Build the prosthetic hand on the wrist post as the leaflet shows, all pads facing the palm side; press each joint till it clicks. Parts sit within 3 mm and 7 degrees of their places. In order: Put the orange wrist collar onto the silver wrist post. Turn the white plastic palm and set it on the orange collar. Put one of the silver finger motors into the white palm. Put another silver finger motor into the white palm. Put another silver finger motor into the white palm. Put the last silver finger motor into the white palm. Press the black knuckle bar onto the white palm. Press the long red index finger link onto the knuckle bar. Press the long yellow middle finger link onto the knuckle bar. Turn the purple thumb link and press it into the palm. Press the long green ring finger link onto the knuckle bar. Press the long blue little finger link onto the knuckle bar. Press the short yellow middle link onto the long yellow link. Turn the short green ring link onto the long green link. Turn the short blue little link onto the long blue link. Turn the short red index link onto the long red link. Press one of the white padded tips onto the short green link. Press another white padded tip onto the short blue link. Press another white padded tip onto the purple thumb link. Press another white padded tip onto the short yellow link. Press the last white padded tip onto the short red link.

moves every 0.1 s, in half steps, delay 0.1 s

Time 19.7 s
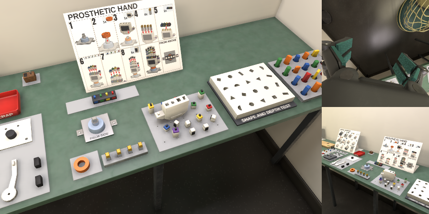C551 R554601214500600500408500540112e456475196

hold
B505500497
B518500490
B533499482
R504504508 B542499477
R503502503 B543499478
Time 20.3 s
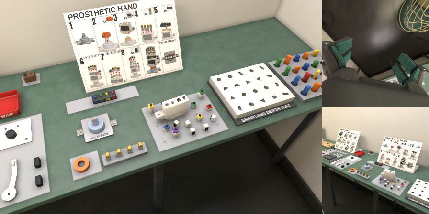C551 R561601217500600500410500544112e462475203

B534499482
B518500491
R495496496 B505500504
B501500517
B500500531
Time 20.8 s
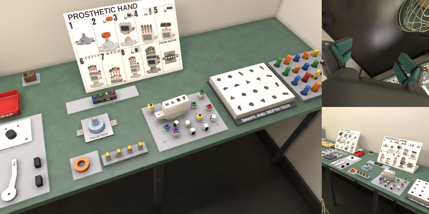C551 R565601222500600500411500545112e466475210

R499502508 B500500544
B500500555
B499500564
R497498503 B499500571
B500500574
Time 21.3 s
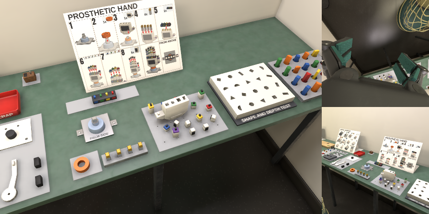C551 R555601260500600500403500526112e461475228

B500500575
B500500573
B500500567
B500500558
R501500498 B500500548
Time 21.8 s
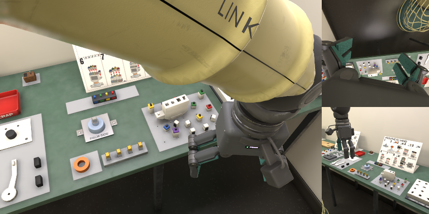C551 R532601302500600500400500500112e450475246

B500500535
R501498496 B500500521
hold
R501500496
R501500496
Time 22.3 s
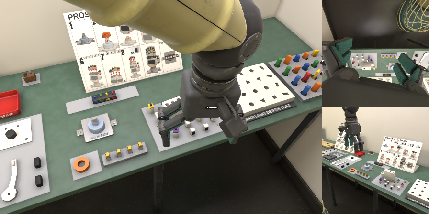C551 R525601312500600500400500493112e446475251

hold
hold
R486506503e479504518
R472516507500502500500e454510539
R448534515500506500500e424522568
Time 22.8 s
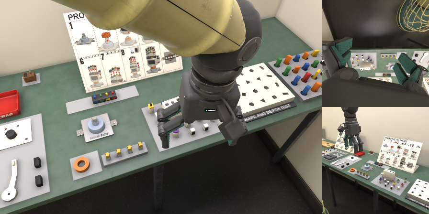C551 R522603312500600500400500494112e442476254

R429554519500514500460e403534590
R417570523500528500460e407540586
R412578526500540500460e422538569
R411580523500548500461e429538560
R409580522502552501500e431542556
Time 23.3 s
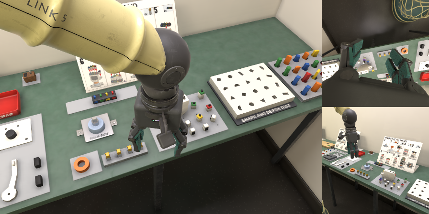C551 R501621318500600499403500522061e418486275

R408582524502552501500e432544552
R408582526500552500500e457532536
R408582524500552500500e478522526
R409580522501552503500e492516523
R408580524501552503500e503514522
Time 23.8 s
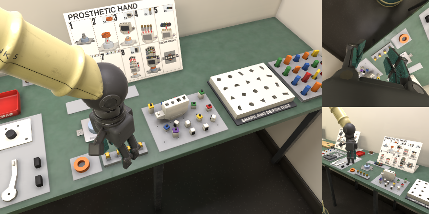C551 R476644324501600499424501565062e406495286

R408580526502552501500e513514524
R410582525502550501500e519516530
R413580524502546501500e512524536
R422572523502536501500e519522535
R432562518501522503500e517522534
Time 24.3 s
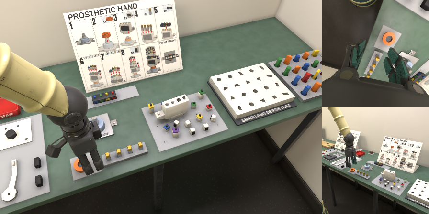C551 R453665331501600499459501591062e407502295

R451546512503510503500e513520528
R469532510e508514520
R483520507502502501500e512508513
R488512504
hold
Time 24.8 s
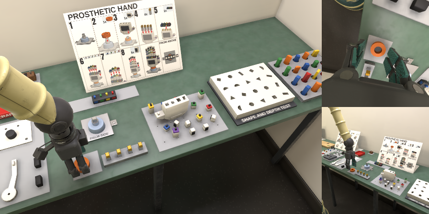C551 R445674333501600500464500593062e408506300

hold
hold
R500500500
hold
hold
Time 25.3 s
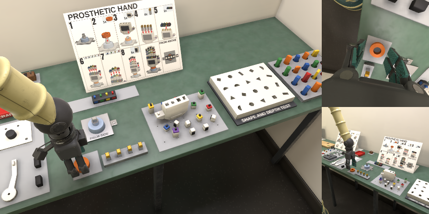C551 R445674333500600500464500593062e408506300

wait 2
R501506503
R502512505
R501522509
R500528511
R500526506
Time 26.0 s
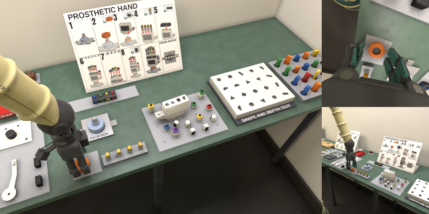C551 R445678335500600500464500593062e411509304

R499520502
R498514499
R500508500
hold
hold
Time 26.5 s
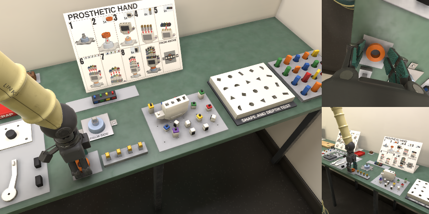C551 R445682335500600500464500593062e414511307

R498498499500500500476
hold
R500500500
hold
hold
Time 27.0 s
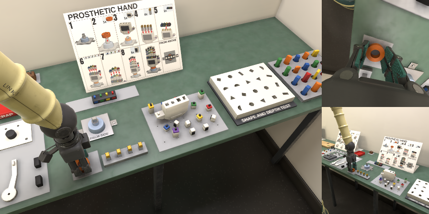C551 R445682335500600500464500593043e414511307

hold
R501488504500500500493
R502476513500500500504
R505458534499500502500
R506448555e461492479
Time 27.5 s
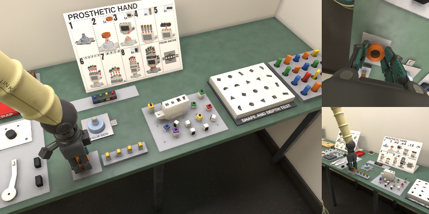C551 R446677338500600500464500593043e409509304

R511444574499500504500e477494487
R514446584498500506500e504494495
R515450588498500506500e522496504
R514456590498500506500
R510472584
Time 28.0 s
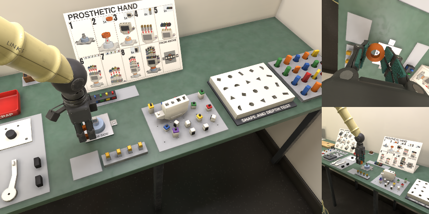C551 R449663361495600498464500593043e409509303

R508490571499500504500
R508508548
R508520526
R503520510
R499512504
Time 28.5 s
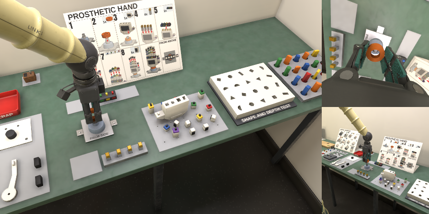C551 R451665372493600497464501593043e411514310

R496506501
hold
hold
R501500498
hold
hold
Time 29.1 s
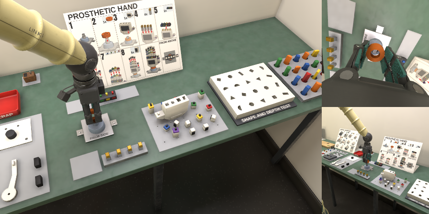C551 R451666372493600497464500593043e411515310

hold
R500498500
hold
hold
R498498499
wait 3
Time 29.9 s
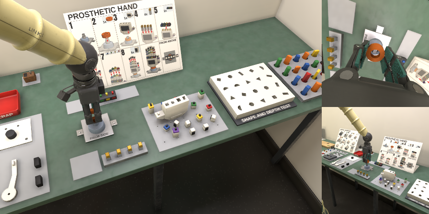C551 R451665372493600497464500593043e411515310

R502508501
R506516502
R504520501
R499518502
R498514499
R501510498
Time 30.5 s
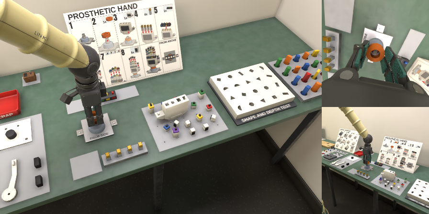C551 R451670372493600497464500593043e413517312

R501508498
R500506500
R498504499
hold
R496500499
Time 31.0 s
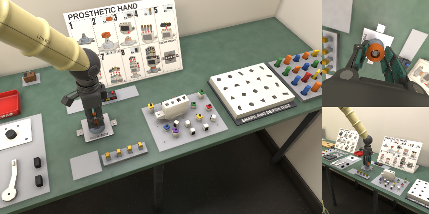C551 R451671372494600497464500593043e414518313

R496502499
R498502499501500496500
R496504499505498493500
R496504499505500491500
R496504499503500492500
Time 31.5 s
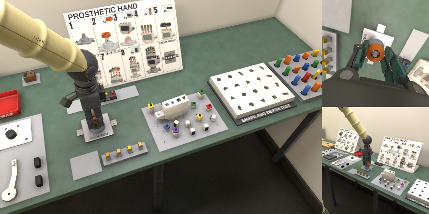C551 R451672372497600499463500593043e410518313

hold
hold
hold
R498506499
R498510499
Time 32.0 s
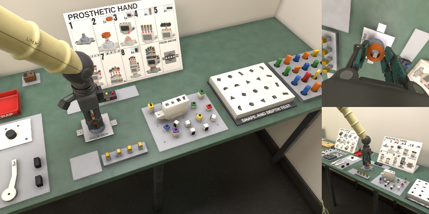C551 R451673372500600500463500593043e408519313

R497512501
R497510501
hold
hold
R498500499
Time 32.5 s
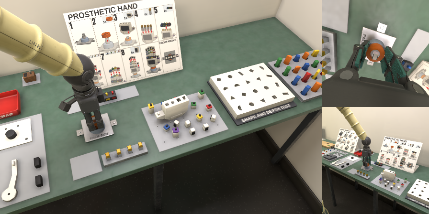C551 R451675372500600500463500593043e409520314

hold
R498500499500500500516
hold
R500500500
hold
R503496499
R504484499
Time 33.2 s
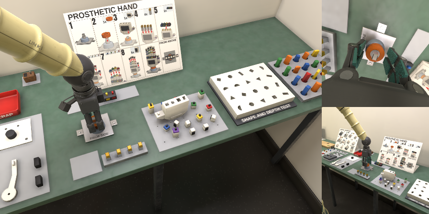C551 R451675372500600500463500593059e409520314

R510470502e494488487
R535454509e505482485
R563446514500500500489e527480491
R587452519e549484499
R596462522500498500500e559492507
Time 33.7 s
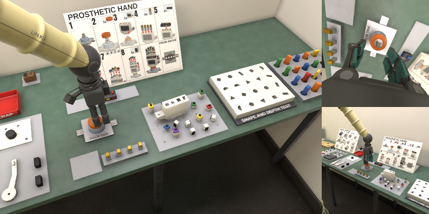C551 R461665374500600500463500593054e414516311

R604472525500496500500e565500513
R606476526500494500500e569504516
R606480524e570510517
R609484522501496498500e573512516
R609486522501496498500e573516516
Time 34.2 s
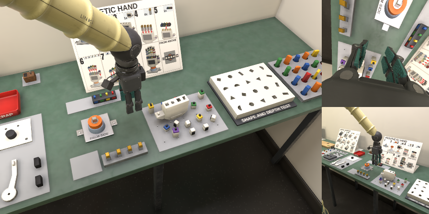C551 R489658381499600500460500592048e433517315

R608486524501496498500e573520516
R600492524e567522514
R589498519503498499500e561524514
R565504515502498501500
R543506509
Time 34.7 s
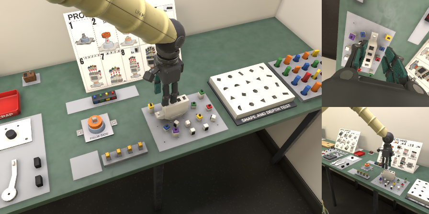C551 R516656386500600500457500590048e451523319

R522510504
R508510503501500498500
R501504503
R500500500
hold
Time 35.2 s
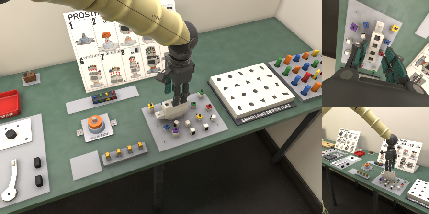C551 R520658388500600500457500590048e454525320

hold
R496498501
hold
hold
hold
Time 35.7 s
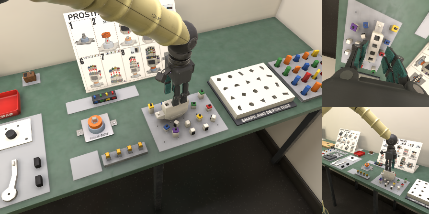C551 R520658388500600500457500590048e453525320

R501508498
R501518496
R501532496
R501538498
R501536498
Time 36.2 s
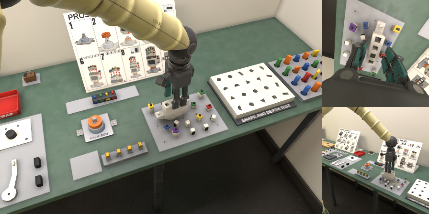C551 R520665387500600500457500590048e455528322

R501528498
R501518498
R498510499
hold
R498502499
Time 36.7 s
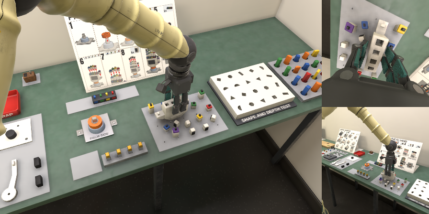C551 R521669387500600500457500590048e457531323

R498500499500500500477
hold
hold
hold
hold
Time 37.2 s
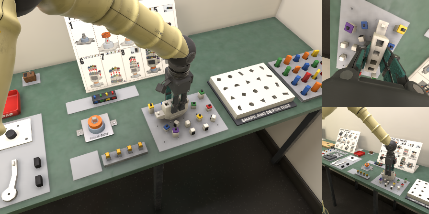C551 R520670387500600500457500590034e457531324

hold
R500484500
R498466499
R496442499
R491426497500496500500
R469436493500484500500e469458474
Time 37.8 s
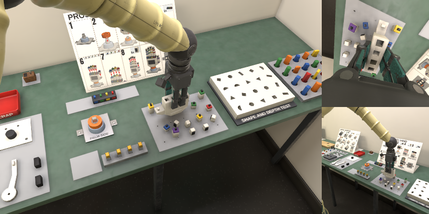C551 R520659387500600500456500590034e454524320

R447460487500466500500
R435482485498442499500
R435490485498422499500
R440494484500414500500
R443494486500412500500
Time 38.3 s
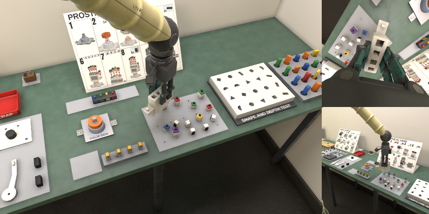C551 R504653383500600500415500552034e452513311

R441494487499410502500
R440496489499410502500
R443496488500412500500
R443496486500412500500e522480474
R443494486500412500500e526482475
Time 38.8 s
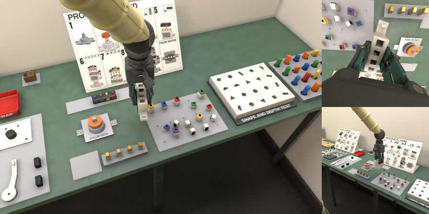C551 R489652380500600500404500471034e459506303

R445494487497412501500
R447494487499412502500
R445496487499414502500
R443494488500414500500
R442494485500412500500
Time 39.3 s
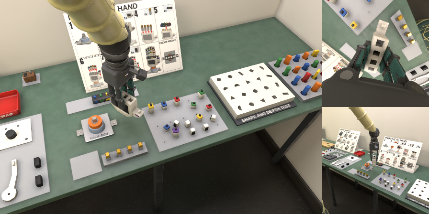C551 R474651377500600500456500410034e468503297

R442496485499412502500
R442496485499414502500
R436496488499422502500
R431496486500436500500e501498496
R441502487500460500500
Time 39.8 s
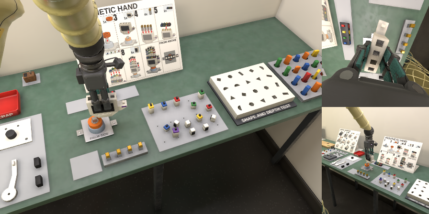C551 R457650373500600500529500404034e474503294

R457508491500482500500
R479512494
R492512497
hold
R496500499
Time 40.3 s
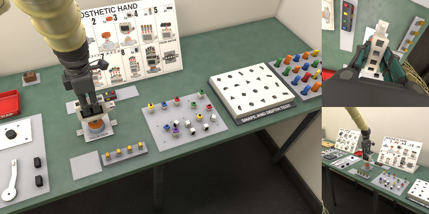C551 R451653372500600500537500407034e472504296

hold
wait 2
R500498500
hold
R501502503
R501506504
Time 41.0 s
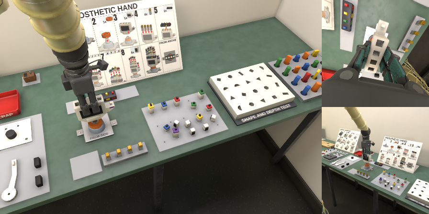C551 R451653372500600500536500407034e472504296

R501508503
R500508500
R498510499
R498512499
hold
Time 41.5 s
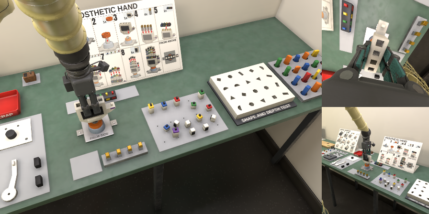C551 R451655372500600500536500407034e471506298

hold
hold
R500504500
R500512500
R500514500
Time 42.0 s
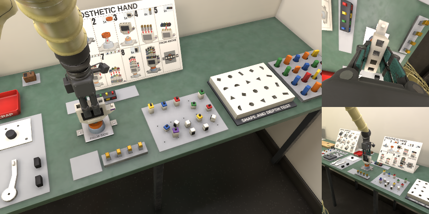C551 R451657372500600500536500407034e471506299

R500512500
R500510500
R500512500
R500512500
hold
R499512502
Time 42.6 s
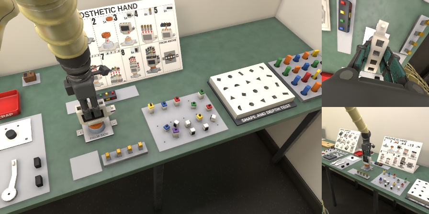C551 R451659372500600500536500407034e471507300

hold
R499512502500500500514
R499508502500500500503
R499502502500500500510
R498492499
hold
R501498498
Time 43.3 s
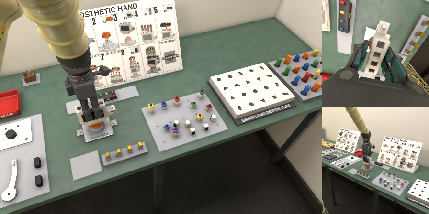C551 R451659372500600500536500407046e471507300

R503498499
R501486498
R499468497
R498440499
R499418497
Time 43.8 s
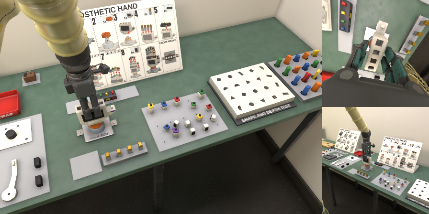C551 R451654372500600500536500407046e472504296

R502418488
R506436479
R511476464
R518514449500500500480
R524548434
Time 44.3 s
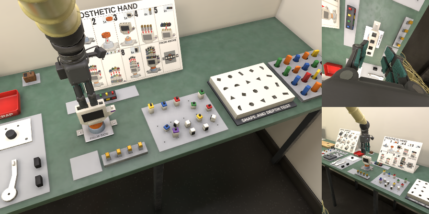C551 R453640366500600500536500407046e476496284

R525564424
R526572422
R525572426
R522570434
R518564445
